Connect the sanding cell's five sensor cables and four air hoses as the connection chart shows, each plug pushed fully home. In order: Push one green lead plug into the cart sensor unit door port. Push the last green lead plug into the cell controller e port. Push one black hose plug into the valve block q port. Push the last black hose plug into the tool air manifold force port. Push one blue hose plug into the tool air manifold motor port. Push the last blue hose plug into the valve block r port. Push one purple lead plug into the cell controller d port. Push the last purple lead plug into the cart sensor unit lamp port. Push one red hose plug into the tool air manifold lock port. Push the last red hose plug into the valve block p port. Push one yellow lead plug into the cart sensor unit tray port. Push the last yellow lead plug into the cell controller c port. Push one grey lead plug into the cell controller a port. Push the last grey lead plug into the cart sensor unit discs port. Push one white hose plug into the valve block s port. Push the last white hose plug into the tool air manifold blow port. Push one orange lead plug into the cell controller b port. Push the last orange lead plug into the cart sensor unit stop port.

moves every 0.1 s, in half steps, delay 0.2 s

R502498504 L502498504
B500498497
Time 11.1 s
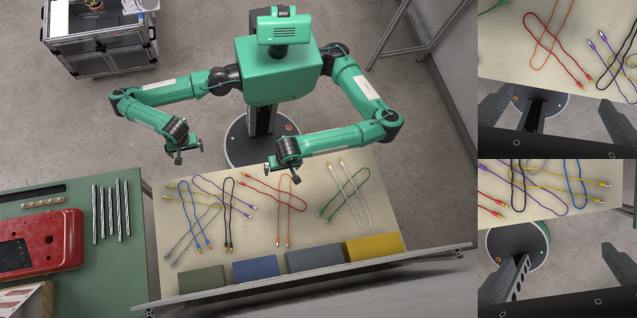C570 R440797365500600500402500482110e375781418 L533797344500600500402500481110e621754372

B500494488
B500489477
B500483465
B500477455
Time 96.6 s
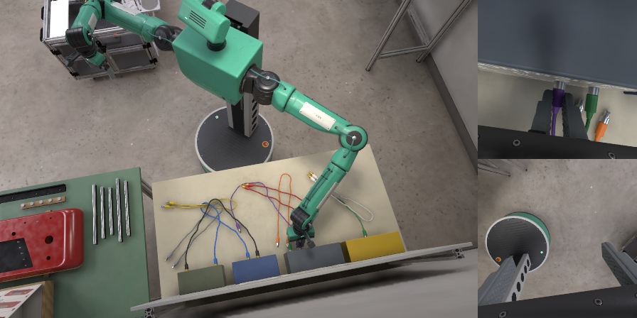C570 R340797465500600501416500554110e329781548 L557872280507591459402500483013e602785372

L501498497
L500496504497500499513
hold
hold
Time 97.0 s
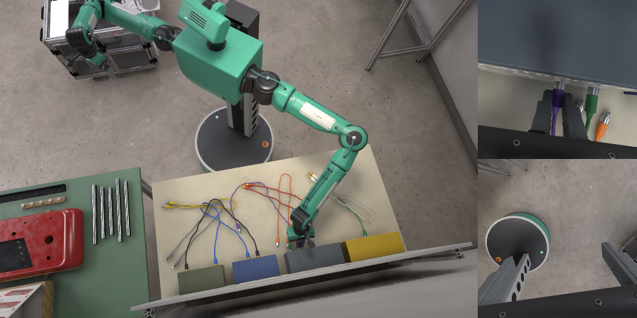C570 R340797465500600501416500554110e329781548 L557872280507591459402500483013e603785372

L500498504
L500496504
L499488507
L498476513
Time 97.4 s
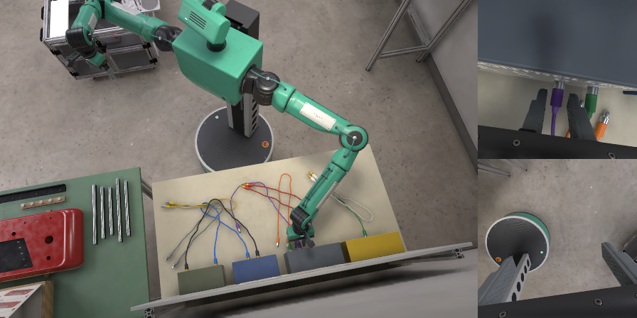C570 R340796465500600501416500554110e329781548 L557872281508591458402500483026e603785373

L493462524
L480452538
L454462553498496501500
L429478562498492501503
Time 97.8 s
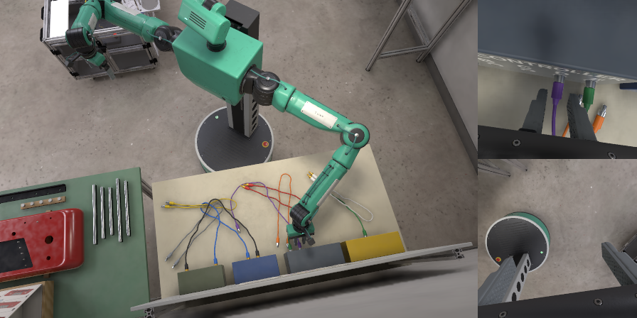C570 R340796465500600501416500554110e329781548 L556866285508591458402500483026e606785378

L413490557500490500500
L402496545500490500500
L394498540499490498500
Re499504498 L393500538499490498500e441482423
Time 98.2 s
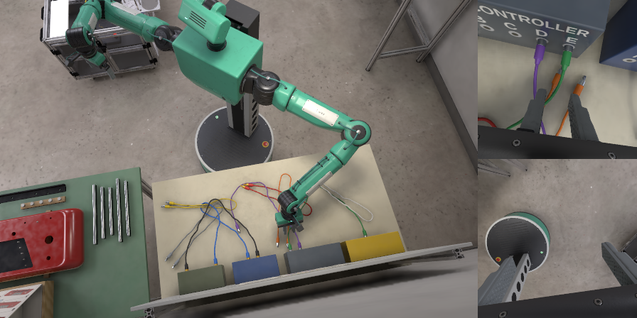C570 R340797465500600501416500554110e329781548 L540862297510590458403500477029e603784373

L392500537500490500500
L395498533498490501503
L403514535500490500500
L410524531500490500500e410492428
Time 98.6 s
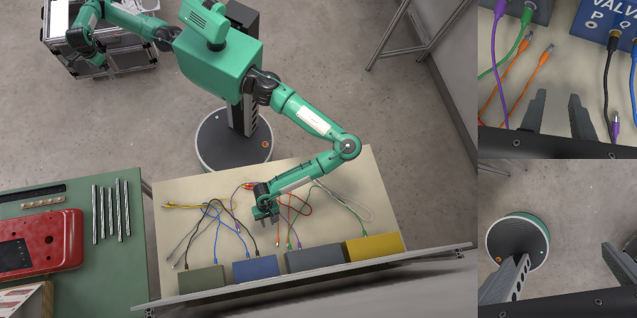C570 R340797465500600501416500554110e329781548 L516862304514590458405500469029e588781356

L420536526500492500500
L438544520500494500500
L458540514
L477528508
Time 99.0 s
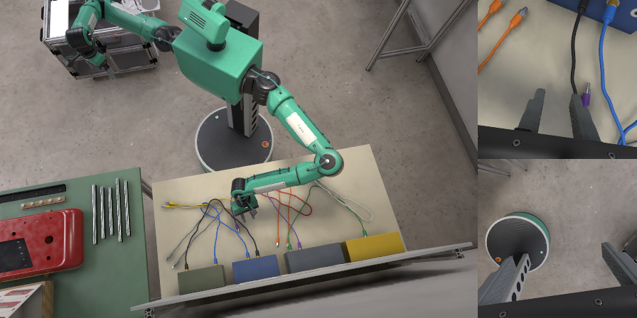C570 R340797465500600501416500554110e329781548 L497869311517589458407501463032e570781343

L491514505
hold
hold
hold
